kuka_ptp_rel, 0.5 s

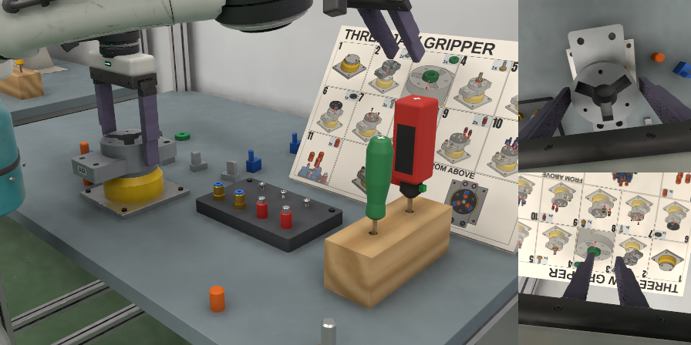R joints 98 36 -87 79 73 -62 33, 707 -171 250, 66 17 -73, -25 97 0, 35. L joints 85 31 -86 124 87 -93 107, 330 83 88, -1 0 -100, -26 97 0, 115. Torso joints 380. Base. Camera 53 -853 414, 46 81 -37, 86 -50 -3

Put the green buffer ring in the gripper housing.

L: PTP_REL {A1 5.07, A2 1.67, A3 5.45, A4 -1.19, A5 7.66, A6 -4.75, A7 -2.32}
